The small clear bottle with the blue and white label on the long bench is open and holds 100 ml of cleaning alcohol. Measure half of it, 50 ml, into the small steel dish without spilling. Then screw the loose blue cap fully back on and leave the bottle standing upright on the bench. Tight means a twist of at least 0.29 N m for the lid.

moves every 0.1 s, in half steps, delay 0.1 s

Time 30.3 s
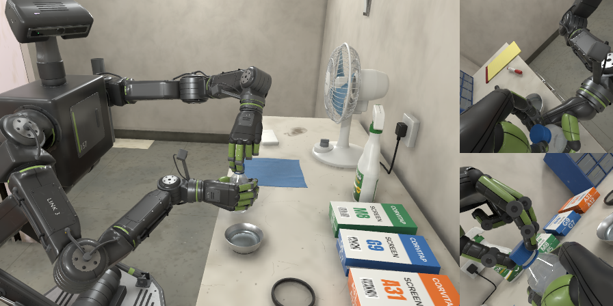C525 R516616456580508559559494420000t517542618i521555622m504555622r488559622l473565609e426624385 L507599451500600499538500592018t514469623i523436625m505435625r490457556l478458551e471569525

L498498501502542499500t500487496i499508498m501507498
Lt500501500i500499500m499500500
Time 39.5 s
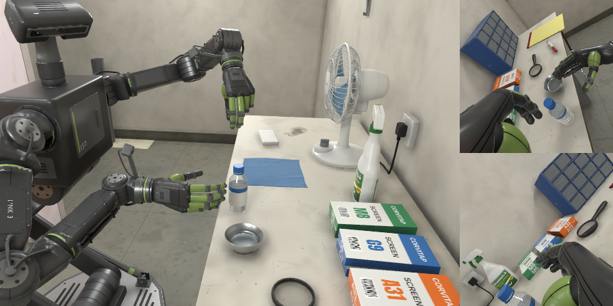C525 R488604437581507558559494419089t515495624i521599625m504598625r488599621l472599605e405613362 L503577476500600499474501597050t515486625i524421626m506421625r490460566l479461559e466558561

hold
hold
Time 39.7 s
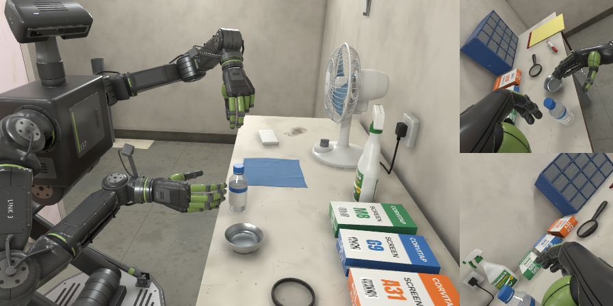C525 R488604437581507558559494419089t515495624i521599625m504598625r488599621l472599605e405613362 L503577476500600499474501597050t515486625i524421626m506421625r490460566l479461559e466558561

hold
hold
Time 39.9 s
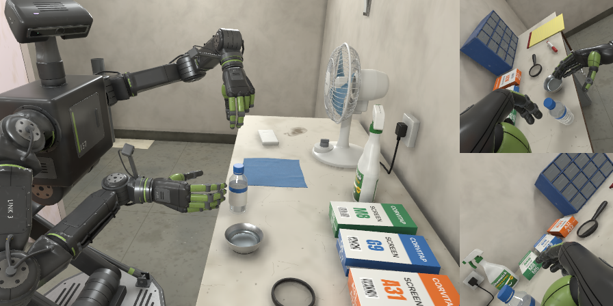C525 R488604437581507558559494419089t515495624i521599625m504598625r488599621l472599605e405613362 L503577476500600499474501597050t515486625i524421626m506421625r490460566l479461559e466558561

hold
hold
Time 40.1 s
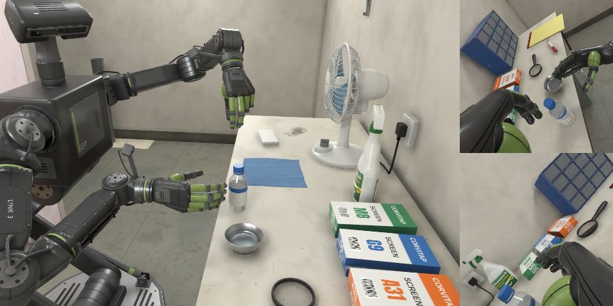C525 R488604437581507558559494419089t515495624i521599625m504598625r488599621l472599605e405613362 L503577476500600499474501597050t515486625i524421626m506421625r490460566l479461559e466558561

hold
hold
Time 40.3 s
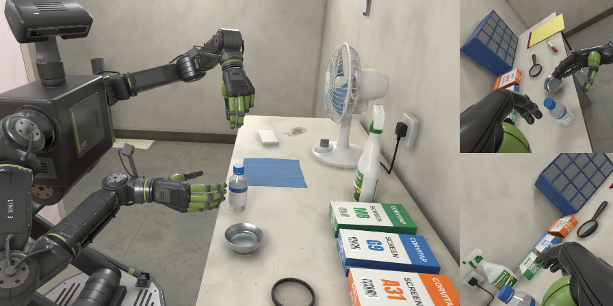C525 R488604437581507558559494419089t515495624i521599625m504598625r488599621l472599605e405613362 L503577476500600499474501597050t515486625i524421626m506421625r490460566l479461559e466558561

hold
hold
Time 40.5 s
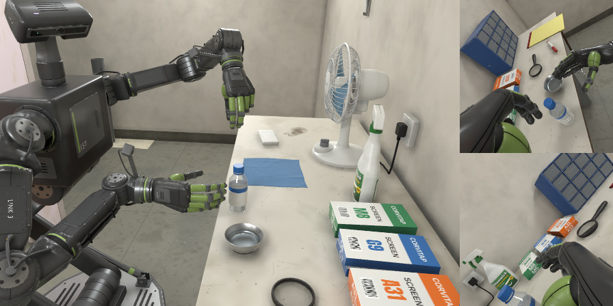C525 R488604437581507558559494419089t515495624i521599625m504598625r488599621l472599605e405613362 L503577476500600499474501597050t515486625i524421626m506421625r490460566l479461559e466558561

hold
hold
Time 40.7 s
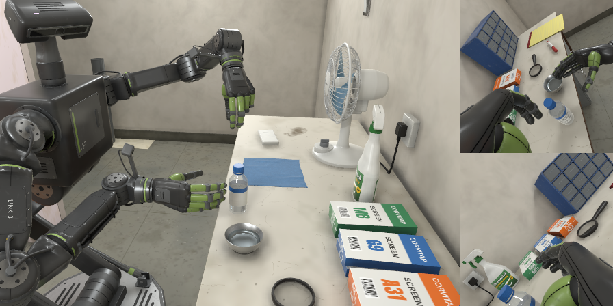C525 R488604437581507558559494419089t515495624i521599625m504598625r488599621l472599605e405613362 L503577476500600499474501597050t515486625i524421626m506421625r490460566l479461559e466558561

done
